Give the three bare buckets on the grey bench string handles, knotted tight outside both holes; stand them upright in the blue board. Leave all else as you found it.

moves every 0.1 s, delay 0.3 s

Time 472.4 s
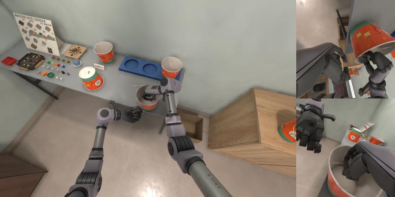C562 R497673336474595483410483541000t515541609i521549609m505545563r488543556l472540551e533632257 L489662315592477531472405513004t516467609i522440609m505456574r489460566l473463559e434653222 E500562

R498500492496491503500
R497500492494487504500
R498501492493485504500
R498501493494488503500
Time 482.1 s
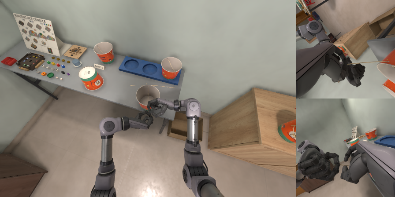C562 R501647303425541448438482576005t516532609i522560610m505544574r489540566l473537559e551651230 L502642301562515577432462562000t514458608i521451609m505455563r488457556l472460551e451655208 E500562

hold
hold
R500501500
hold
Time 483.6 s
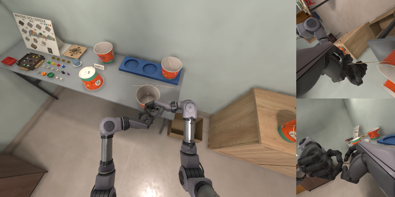C562 R498649301425541448437482576004t516533609i522559610m505544574r489540566l473537559e547651229 L502642301562515577432462562000t514458608i521451609m505455563r488457556l472460551e451655209 E500562

Rt500503500i500495500
Rt500504499i500495499
Rt500505500i500495499
Ri500495498
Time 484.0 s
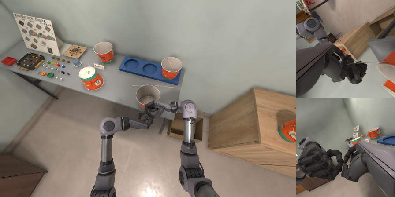C562 R498649301425541448437482576000t516538609i521553610m505544574r489540566l473537559e547651229 L502642301562515577432462562000t514458608i521451609m505455563r488457556l472460551e451655209 E500562

Rt500505499
Rt500502498i500497498
Rt501505497i500495497m500500498r500500498l500501498
Ri500494496m500500497r500500497l500500497
Rm500500497
Rt500505497m500500497r500500497l500500498
Rm500500497r500500497l500500498
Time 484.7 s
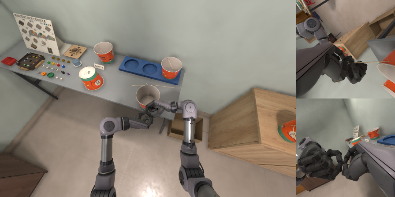C562 R498649301425541448437482576000t516540609i521550610m505544574r489540565l473537559e547651229 L502642301562515577432462562000t514458608i521451609m505455563r488457556l472460551e451655209 E500562

Rm500500497l500500498
Rm500500497r500500497l500500498
Rm500500497r500501498l500501498
Rm500500497r500501498
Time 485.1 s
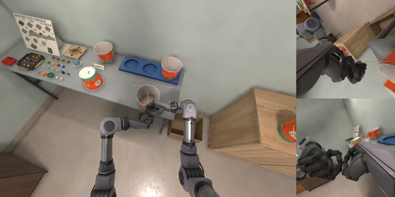C562 R498649301425541448437482576000t515541608i521549609m505544569r489540561l473538555e547651229 L502642301562515577432462562000t514458608i521451609m505455563r488457556l472460551e451655209 E500562

Rr500501499l500501499 Lt502497498i500503497m500501503r500501502l500501502
Rr500501499l500501499 Lt502504499i501495499m500502507r500501505l500501504
Lt502509500i501490500m500501507r500500507l500501506
Rl500501499 Lt502510501i501489501m500501508r500500507l500500506
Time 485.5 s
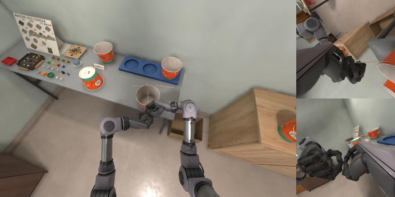C562 R498649301425541448437482576000t515541608i521549609m505544566r488541558l473538553e547651229 L502642301562515577432462562000t514458608i521451609m505455563r488457556l472460551e451655209 E500562

Lt501508501i501491501m500500506r500501505l500501505
Lt500503501i500497501r500502504
hold
hold
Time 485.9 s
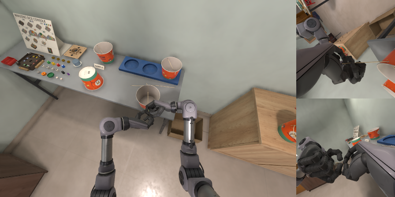C562 R498649301425541448437482576000t515541608i521549609m505544565r488542557l472539552e547651229 L502642301562515577432462562000t516465608i522442609m505457570r488458562l473461556e451655209 E500562

Lt500499500i500501500
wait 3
L498500497
L495499494
R500500500499501499500 L490500492505502501500
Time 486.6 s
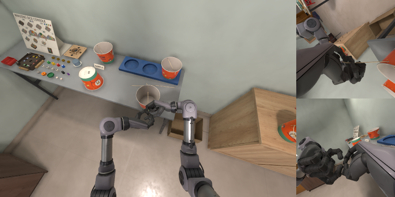C562 R498649301425541448437482576000t515541608i521549609m505544565r488542557l472540552e547651229 L502642301562515577432462562004t516467609i522440610m505457574r489460566l473462559e451655209 E500562

R502500500497503498500 L485501492512505504500
R503500500494506496500 L480505497523509508500
R504500501492508493500 L478508502531513510500
R505499501492507493500 L479510506536515513500
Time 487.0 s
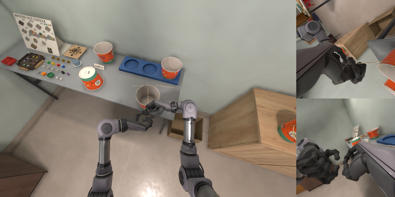C562 R498649301425542448438484577000t515541608i521549609m505544565r488542557l472540552e546651229 L499642298564512576433458562004t516467609i522440610m505457574r489460566l473462559e448655207 E500562

R505499501493505494500 L483510508538515514500
R505500501496502495500 L489511508539515517500
R504500501499499497500 L494511508539513518500
R503500501501496499500 L498510508539513519500
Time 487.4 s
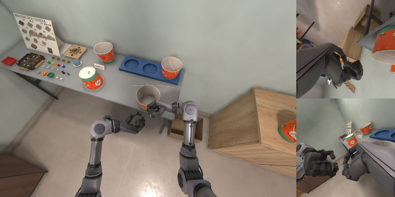C562 R500649302424543451446499584000t515541608i521549609m505544565r488542557l472540552e545651227 L491645299579488560457420541004t516467609i522440610m505457574r489460566l473462559e434655206 E500562

R503500502501495499500 L500510508538513520500
R503499502501495499500 L500509509538513520500
R503499501501496499500 L500509510537513520500
R503500500502496499500 L502507511536515521500
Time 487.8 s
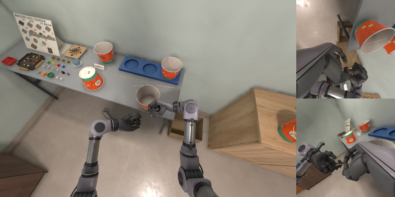C562 R501649302427545448443501582000t515541608i521549609m505544565r488542557l472540552e546651229 L490650301593485534486401494004t516467609i522440610m505457574r489460566l473462559e431655206 E500562

R502500500501496499500 L505505513535517522500
R502500501501496500500 L508504516534519523500
R502500502501496500500 L509503518533520523500
R503500501501497499500 L510502517532520523500
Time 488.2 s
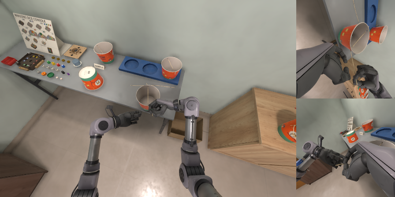C562 R503649302431547445438500579000t515541608i521549609m505544565r488542557l472540552e547650231 L490653304599500512506414450004t516467609i522440610m505457574r489460566l473462559e432655208 E500562

R503499501501497499500 L511502517532520524500
R502500500501497500500 L511502515531519523500
R502500501501497500500 L510502513528518521500
L507501509522514516500
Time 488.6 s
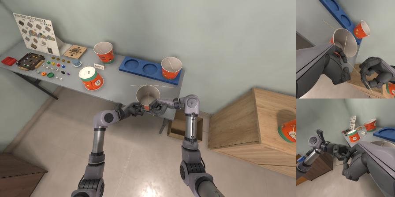C562 R504649302434548442434500575000t515541608i521549609m505544565r488542557l472540552e548649234 L494656312592538489507456410004t516467609i522440610m505457574r489460566l473462559e439654219 E500562

R501500500500498499500 L504501506513508510500
R500500499500499500500 L502501503506503505500
L501500501502501501500
hold
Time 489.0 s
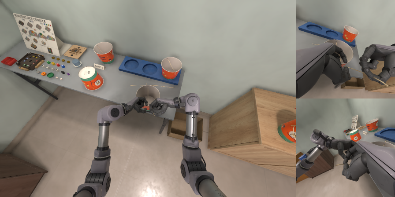C562 R505649302437549440431499573000t515541608i521549609m505544565r488542557l472540552e549648236 L497657316577562488495487401004t516467609i522440610m505457574r489460566l473462559e444653223 E500562

L500500499500500500500
hold
L500500500
L500501500t500501500i500499500
L503505499501496500500
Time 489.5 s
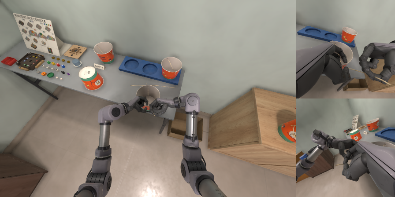C562 R504649302436549440431499572000t515541608i521549609m505544565r488542557l472540552e549648236 L497657316576563488494489401004t516467609i522440610m505457574r489460566l473462559e445653223 E500562

L507509498501493500500
L511512497501493500500
L512512498501495501500
L510509499
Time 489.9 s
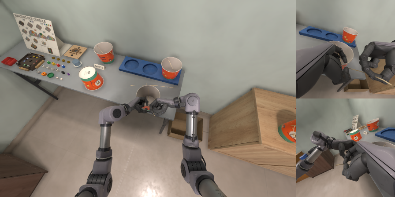C562 R504649302436549440431499572000t515541608i521549609m505544565r488542557l472540552e549648236 L498659316577564492498490401005t516468609i522439610m505457574r489460566l473462559e446653222 E500562

L507506500500499500500
hold
L501501500
hold
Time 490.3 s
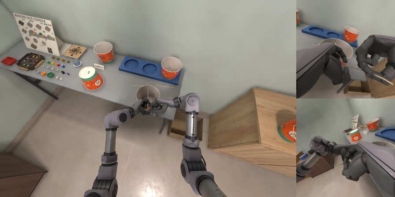C562 R504649302436549440431499572000t515541608i521549609m505544565r488542557l472540552e549648236 L503664316577564497504490401005t516468609i522439610m505457574r489460566l473462559e453654216 E500562

hold
Lt500496500i500504500
Lt500495500i500505500
Lt500495500i500505500
Lt500496500i500505500
Li500505500
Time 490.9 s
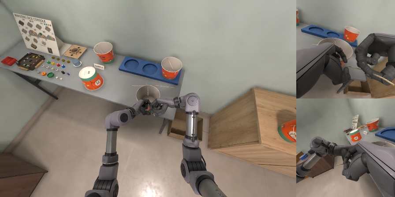C562 R504649302436549440431499572000t515541608i521549609m505544565r488542557l472540552e549648236 L503664316577564497504490401004t516467609i522440610m505457574r489460566l473462559e453654216 E500562

Lt500497500i500505500
Lt500496499i500505499
Lt500495499i500505498
Li500505498
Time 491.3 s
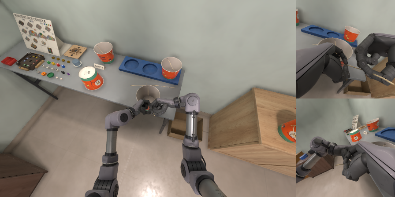C562 R504649302436549440431499572000t515541608i521549609m505544565r488542557l472540552e549648236 L503664316577564497504490401000t516462609i521447610m505457574r489460566l473462559e453654216 E500562

Lt500495499
Lt500495499i500501499
Lt500498498i500502498r500500499
Lt501496497i500504497m500500497r500500497l500500498
hold
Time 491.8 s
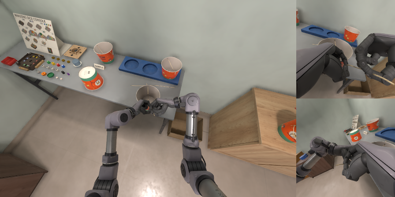C562 R504649302436549440431499572000t515541608i521549609m505544565r488542557l472540552e549648236 L503664316577564497504490401000t516459609i521450610m505457574r489460566l473462559e453654216 E500562

Lt500496498m500500497r500500497l500500497
Lm500500497r500500497
Lm500500497l500500498
Lm500500497r500499497l500500498
Lm500500497
Ll500499498
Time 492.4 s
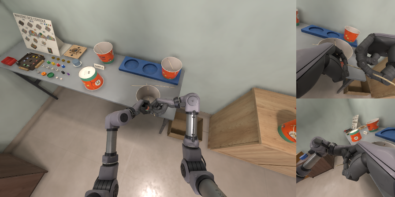C562 R504649302436549440431499572000t515541608i521549609m505544565r488542557l472540552e549648236 L503664316577564497504490401000t515458608i521450609m505457570r489460562l473462556e453654216 E500562

Lr500499499
R501500501498501500500 L500500500498499499500m500499499
R501500503495502500500 L499500500494496496500
R502500505490505501500 L498500500487492492500
R504501508484509502500 L497500499478487486500
R505501509479510503500 L496500498473482483500
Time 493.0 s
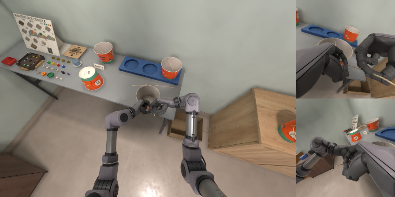C562 R505649302436548440432500573000t515541608i521549609m505544565r488542557l472540552e549648236 L503664316577563496504489401000t515458608i521450609m505456566r488458559l473461553e453654216 E500562

R504502510477510503500 L495501497470478482500
R502502510478509503500 L494502497470476483500
R501503509479507504500 L493502497471474484500
R500503509480505504500 L494501498471472485500
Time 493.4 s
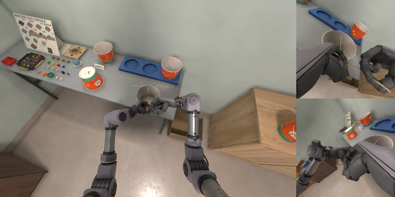C562 R506648306427530438440518578000t515541608i521549609m505544565r488542557l472540552e553648237 L502663315590544497519455413000t515458608i521450609m505456566r488458559l473461553e450654217 E500562

R500502508481504503500 L495503498471473485500
R501501509480505501500 L497503500471474482500
R503500510478506498500 L499501503472476479500t501497499i500503499m500500501r500500501
R505500511476506495500 L502500506473477477500l500500501
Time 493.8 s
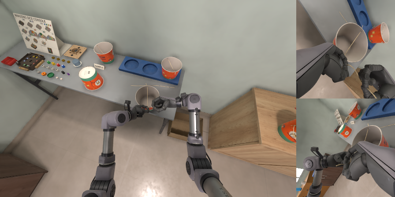C562 R506649310421507439446539575000t515541608i521549609m505544565r488542557l472540552e556647239 L500663315595525519531419451000t515459608i521451609m505456566r488458559l473461553e450654215 E500562

R506499511476506494500 L504499508473479475500m500501502
R506502509478506494500 L504499508472481476500i500503498r500501501
R507506506481505495500 L503500507470483479500
R508511502483505496500 L503500505467484481500
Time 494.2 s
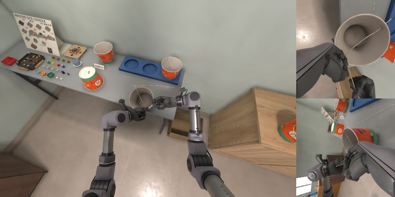C562 R507648314416492446453560564000t515541608i521549609m505544565r488542557l472540552e556646241 L499662317590511542516402491000t515459609i521451610m505456566r488458559l473461554e450654217 E500562

R509516500485505496500 L503500503464485482500t501496498
R507519498487506497500 L502500502463487484500i500504498m500499499r500500499
R503520498487507497500 L501500501462487484500r500499499l500500499
R498521498487509497500 L500499500463487486500
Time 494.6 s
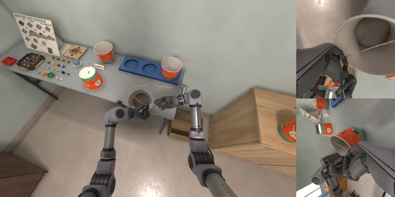C562 R510650317412484456462580546000t515541608i521549609m505544565r488542557l472540552e558645243 L501662321579507562481408535000t515459609i521451609m505457568r489459560l473461554e449653222 E500562

R493524497485510497500 L499498499464487488500t502496498m500500499
R490526495481511499500 L500498499466486493500
R490527492475513502500 L502498501468485499500
R491527490471514504500t502503499i500497498 L504498504469485503500
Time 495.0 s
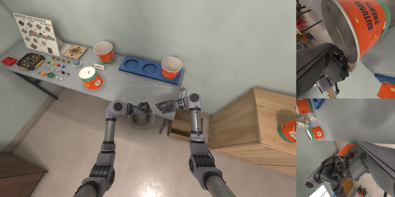C562 R510660317406480472471591531000t515541608i521549609m505544565r488542557l472540552e557648238 L501663321568529567450452572000t514459609i521451610m505456567r488458559l473461554e447650232 E500562

R491525489469513506500m500500501r500500501l500500501 L506499505471486507500
R488520490474511512500 L505499506470490505500i500503498
R485510493487508518500t501504498 L502499506469498499500m500500501l500500501
R483500497500505522500 L499501504469505492500
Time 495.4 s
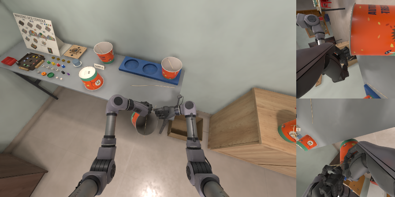C562 R507669315404472495472596506000t515541608i521549609m505544565r488542557l472540552e555650232 L501663321556555562435483574000t514459609i521451610m505456566r488458559l473461553e449648237 E500562

R481493501511503524500i500496498 L497501504471510487500r500501501
R483490502515502523500 L497501502475511486500m500500501
R488491502512501517500 L498501502482508489500
R493494501508501510500 L499502500489504493500
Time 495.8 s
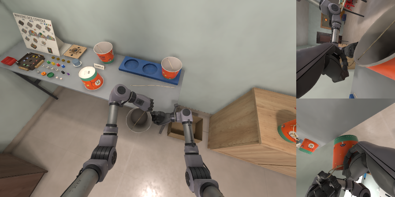C562 R500673313416447513446584491000t515541608i521549609m505544566r488542558l472540553e553651229 L502664322556577529434522572000t514459609i521451609m505456567r488458559l473461554e448637255 E500562

L500502499495502497500
R499500499501500501500m500500499r500500499 L500501499
hold
Ri500496497l500500499
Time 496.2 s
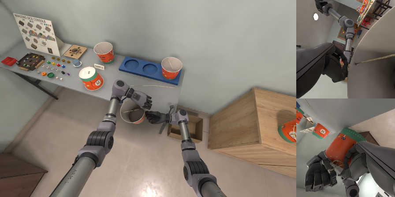C562 R496669313430428505429570505000t515541608i521549609m505544566r488542558l472540553e552650233 L502664322569572505446547570000t514459609i521451609m505456568r489459560l473461554e447629264 E500562

B501500500
Rm500501500 B509498500
B522493500
B532490500
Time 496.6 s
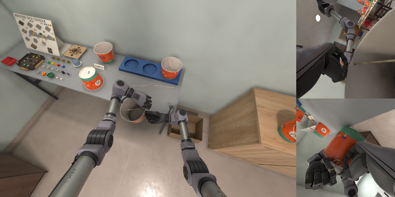C562 R496669313430428505428570505000t515541608i521549609m505544565r488542557l472540552e552650234 L502664322569572504446548570000t514459609i521451609m505456568r489459560l473461554e447629264 E500562

B532490500
B521493500
hold
hold
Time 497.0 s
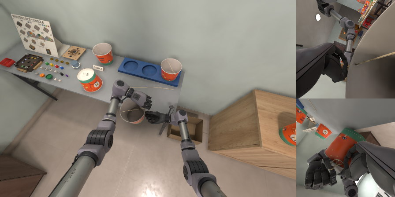C562 R498668317430428505428570505000t514541608i521549609m505545565r488542557l472540552e554648238 L504663326569572504446547570000t514459609i521451609m505456568r489459560l473461554e449628268 E500562

hold
hold
hold
hold
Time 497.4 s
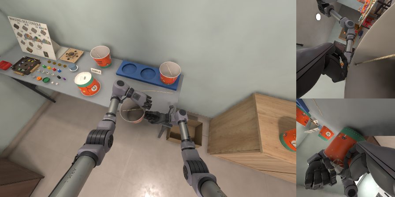C562 R496666314430428505429570505000t514541608i521549609m505545565r488542557l472540552e551646235 L502661323569572504447548570000t514459609i521451609m505456568r489459560l473461554e447626266 E500562

hold
hold
B501501499
B506506491
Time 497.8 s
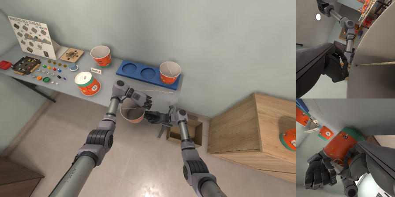C563 R498667310430428504428570504000t514541608i521549609m505545565r488542557l472540552e554648231 L504662319569572505446547569000t514459609i521451609m505456568r489459560l473461554e449627261 E500562

B515515477
B526526461
B535535449
B541540441
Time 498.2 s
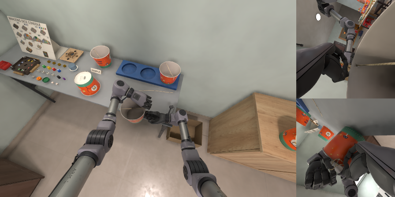C562 R496669314430428505429570505000t514541608i521549609m505545565r488542557l472540552e552649235 L502664323569572504447548570000t514459609i521451609m505456568r489459560l473461554e447628266 E500562

B543542438
B541539441
B535533449
B526525461
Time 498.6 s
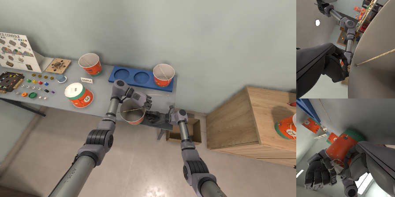C562 R498669320431428508429570508000t514541608i521549609m505545565r488542557l472540552e549649240 L505664329569572501449547572000t514459609i521451609m505456568r489459560l473461554e447629278 E500562

B515515477
hold
hold
hold
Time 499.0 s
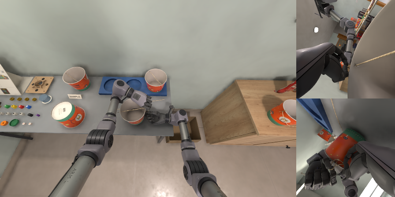C562 R497668319430428506429570506000t514541608i521549609m505545565r488542557l472540552e552648238 L504662328569572503448547571000t514459609i521451609m505456568r489459560l473461554e448628271 E500562

hold
hold
hold
hold
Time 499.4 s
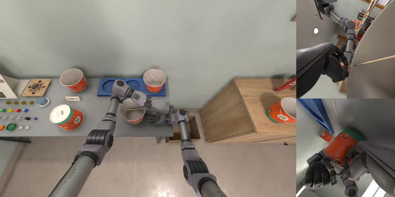C562 R494669314430428504429570504000t514541608i521549609m505545565r488542557l472540552e551649236 L500663323569572505446548569000t514459609i521451609m505456568r489459560l473461554e446628265 E500562

Lt502497498i500502498l500500501
Lt501501499i500498499m500501502r500500502l500501502
Lt501506500i501492500m500501505r500501505l500501504
Lt501509500i501489500m500500506r500501505l500501504
Lt501508500i501490501
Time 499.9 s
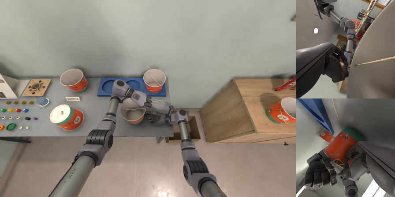C562 R494668314430428504428570504000t514541608i521549609m505545565r488542557l472540552e551649236 L500663324569572505446547569000t514459608i521451609m505456568r489459560l473461555e446628265 E500562

Lt501506500i501492501
Lt500502500i500498500r500500501
hold
Lt500499500i500502500
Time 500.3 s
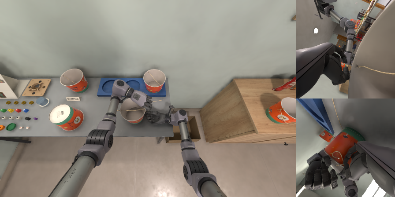C562 R494668314430428504428570504000t514541608i521549609m505545565r488542557l472540552e551649236 L500663324569572505446547569004t515467608i522440609m505456574r489460565l473462559e446628265 E500562

hold
hold
hold
L499499500
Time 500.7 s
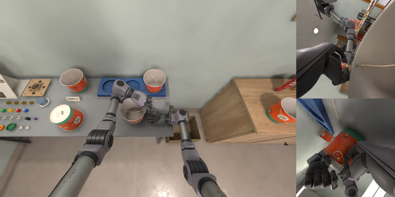C562 R494668314430428504428570504000t514541608i521549609m505545565r488542557l472540552e551649236 L500663324569572505446547569005t516468608i522440609m505456574r489460566l473462559e446628265 E500562

L498497500
L495495499
R501499500500500498500 L491491498501499501500
R503498498501499495500 L486488497502497502500
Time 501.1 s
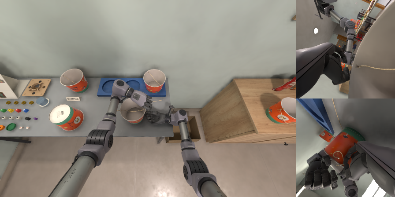C562 R494668314430428504428570504000t514541608i521549609m505545565r488542557l472540552e551649236 L500663324569572505446547569004t516467608i522440609m505456574r489460566l473462559e446628265 E500562

R507496496503499489500 L482486494503493504500
R510494496505499484500 L478485491504489506500
R513492496507498481500 L475485489504485508500
R513490497510497481500 L476486489502482508500
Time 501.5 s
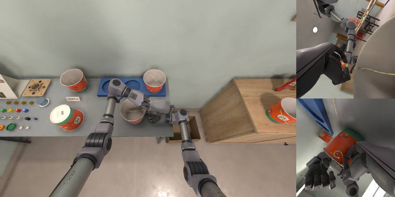C562 R495668314425434502434575505000t514541608i521549609m505545565r488542557l472540552e551650233 L494658322566574510441543568004t516467608i522440609m505456574r489460566l473462559e443633260 E500562

R512487501515495484500t502504498 L478486490496477506500
R510486504519494488500 L480487491491473505500
R508485506522493491500 L481487492488470504500
R507484505523492492500 L482488492486469503500
